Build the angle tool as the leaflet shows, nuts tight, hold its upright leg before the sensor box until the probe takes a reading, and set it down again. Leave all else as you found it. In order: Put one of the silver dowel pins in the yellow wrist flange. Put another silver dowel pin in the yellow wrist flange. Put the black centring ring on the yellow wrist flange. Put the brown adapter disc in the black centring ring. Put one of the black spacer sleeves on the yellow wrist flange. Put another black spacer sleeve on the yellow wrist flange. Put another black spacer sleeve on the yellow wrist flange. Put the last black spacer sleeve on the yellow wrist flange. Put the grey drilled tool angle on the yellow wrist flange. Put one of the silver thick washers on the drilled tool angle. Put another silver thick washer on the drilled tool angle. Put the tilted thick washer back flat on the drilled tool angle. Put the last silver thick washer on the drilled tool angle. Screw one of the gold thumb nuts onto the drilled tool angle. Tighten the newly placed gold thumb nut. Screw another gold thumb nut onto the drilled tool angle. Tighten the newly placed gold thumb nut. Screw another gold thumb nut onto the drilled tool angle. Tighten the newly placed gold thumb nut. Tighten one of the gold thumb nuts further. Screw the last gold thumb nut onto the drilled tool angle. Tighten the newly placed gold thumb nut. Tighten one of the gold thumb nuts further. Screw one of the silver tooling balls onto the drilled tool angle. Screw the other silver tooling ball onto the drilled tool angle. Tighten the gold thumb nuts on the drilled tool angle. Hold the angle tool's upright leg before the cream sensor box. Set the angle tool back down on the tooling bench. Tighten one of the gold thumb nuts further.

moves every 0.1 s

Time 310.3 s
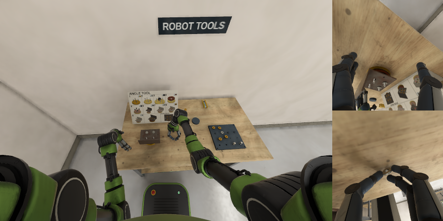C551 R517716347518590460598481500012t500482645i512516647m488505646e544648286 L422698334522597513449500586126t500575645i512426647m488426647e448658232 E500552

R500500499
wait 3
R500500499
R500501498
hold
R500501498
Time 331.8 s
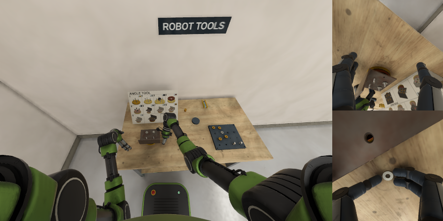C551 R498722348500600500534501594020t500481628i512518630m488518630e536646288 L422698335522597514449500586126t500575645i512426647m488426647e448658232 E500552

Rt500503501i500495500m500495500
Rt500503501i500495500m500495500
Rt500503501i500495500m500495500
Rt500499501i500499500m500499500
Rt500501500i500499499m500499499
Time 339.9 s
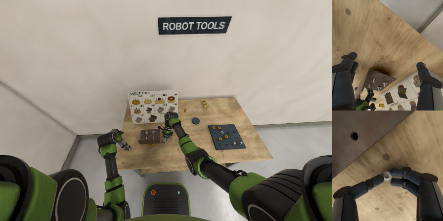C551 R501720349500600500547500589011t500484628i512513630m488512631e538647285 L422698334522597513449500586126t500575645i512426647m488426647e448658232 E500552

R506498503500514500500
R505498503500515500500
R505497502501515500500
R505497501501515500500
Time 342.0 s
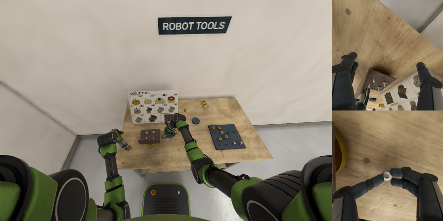C551 R505718352500600500588500547011t500484628i512513630m488512631e545652277 L422698334522597513449500586126t500575645i512426647m488426647e448658232 E500552

R499490498500503500500
R499487498500504501500
R498483498499507501500t500501500i500498499
R497480498499509502500
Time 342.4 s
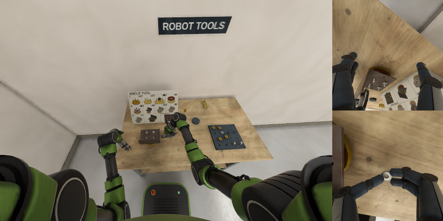C551 R505714351499600500591500542011t500484628i512512630m488512631e545652276 L422698334522597513449500586126t500575645i512426647m488426647e448658232 E500552

R495479497499510502500
R492480496500510502500
R488481495500510502500
R483482495500511502500
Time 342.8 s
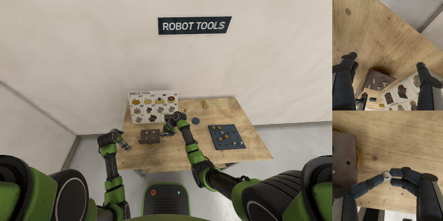C551 R502708350497600500595503532011t500484629i512512630m488512631e545653273 L422698334522597513449500586126t500575645i512426647m488426647e448658232 E500552

R481482495499511502500
R480484495499511502500
R479487494499511502500
R477490493500511502500
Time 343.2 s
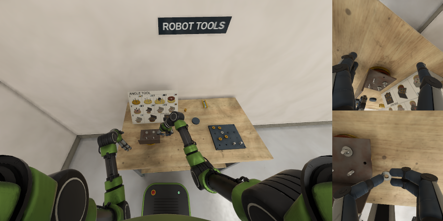C551 R496703349495600499598505520011t500484629i512512630m488512631e544654272 L422698334522597513449500586126t500575645i512426647m488426647e448658232 E500552

R476493493500511502500
R475495493500511502500
R475497492500510502500
R474497492500508501500
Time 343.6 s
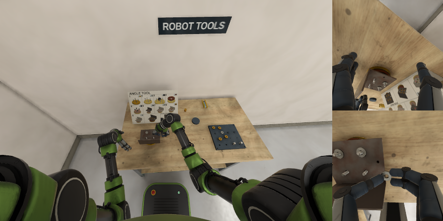C551 R488701347494600500599506508011t500484629i512512630m488512631e543654270 L422698334522597513449500586126t500575645i512426647m488426647e448658232 E500552

R475498492500505501500
R475498494
R477500495
R478501496
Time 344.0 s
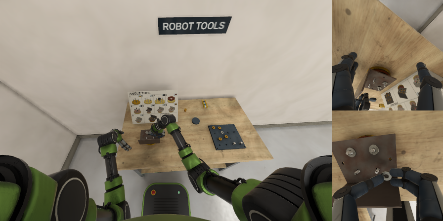C551 R480701345493600500600507505011t500484629i512512630m488512631e541654269 L422698334522597513449500586126t500575645i512426647m488426647e448658232 E500552

R481503497
R485503498
R489504498
R493504499
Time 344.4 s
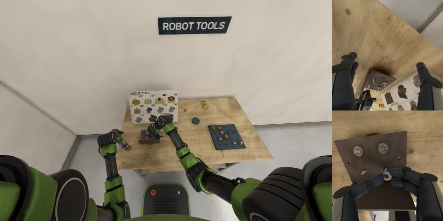C551 R475703344493600499600507505011t500484629i512512630m488512631e539653270 L422698334522597513449500586126t500575645i512426647m488426647e448658232 E500552

R496502499
hold
R500500499
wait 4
R501501499
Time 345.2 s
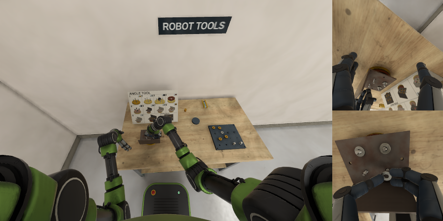C551 R474703345493600500600507505011t500484629i512512630m488512631e539653271 L422698334522597513449500586126t500575645i512426647m488426647e448658232 E500552

R501502499
R501504499
R501504499
R501503499
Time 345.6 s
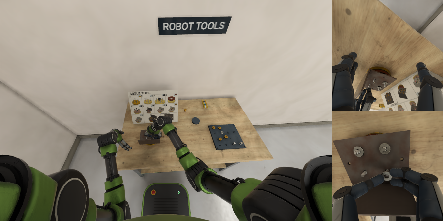C551 R474704345493600500600507505011t500484629i512512630m488512631e539653271 L422698334522597513449500586126t500575645i512426647m488426647e448658232 E500552

hold
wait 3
R501500500
hold
R500501501
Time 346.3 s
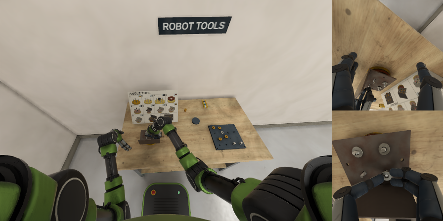C551 R474705345493600500600507505011t500484629i512512630m488512631e539653271 L422698334522597513449500586126t500575645i512426647m488426647e448658232 E500552

R500501500
hold
R501502498
hold
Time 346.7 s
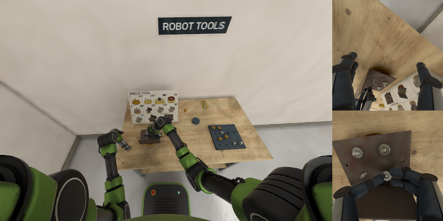C551 R474706345493600500600507505011t500484629i512512630m488512631e539653271 L422698334522597514449500586126t500575645i512426647m488426647e448658232 E500552

hold
Ri500499500m500499499
hold
hold
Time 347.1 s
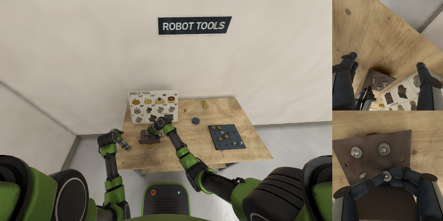C551 R474706345493600500600507505010t500484629i512512630m488512630e539653271 L422698334522597513449500586126t500575645i512426647m488426647e448658232 E500552

hold
R500499498
R500500498
hold
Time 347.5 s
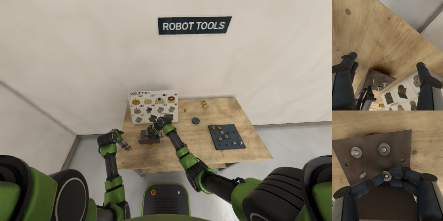C551 R474706345493600500600507505010t500484629i512512630m488511630e539653271 L422698334522597513449500586126t500575645i512426647m488426647e448658232 E500552

R500501498
R500502498
hold
hold
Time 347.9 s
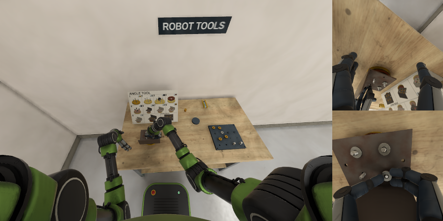C551 R474706344493600500600507505010t500484629i512512630m488511630e539653270 L422698334522597513449500586126t500575645i512426647m488426647e448658232 E500552

Ri500498499
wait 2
Ri500499500
Rt500501500i500500501
R500500499t500498500i500502500m500502500
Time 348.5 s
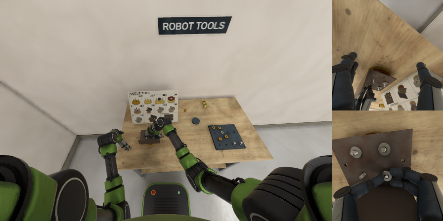C551 R474707344493600500600507505010t500485629i512513631m488511630e539653270 L422698334522597513449500586126t500575645i512426647m488426647e448658232 E500552

Rt500497500i500503500m500503500
Rt500495500i500504499m500505500
R501499500t500494500i500508500m500509500
R501499500
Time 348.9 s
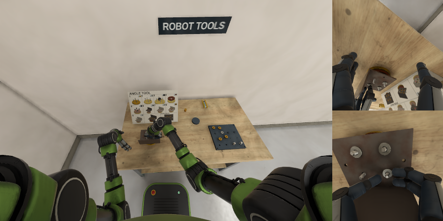C551 R474707344493600500600507505020t500480629i512517630m488516630e539653271 L422698334522597514449500586126t500575645i512426647m488426647e448658232 E500552

hold
Rt500499501
Ri500501500
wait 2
R501498499
R501497500
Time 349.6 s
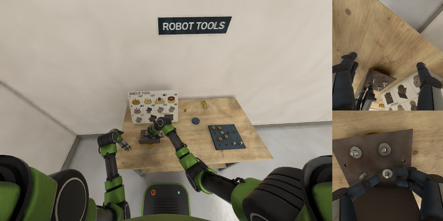C551 R474707345493600500600507505028t500477630i512522631m488522630e539653271 L422698334522597514449500586126t500575645i512426647m488426647e448658232 E500552

hold
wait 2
R501499499
hold
hold
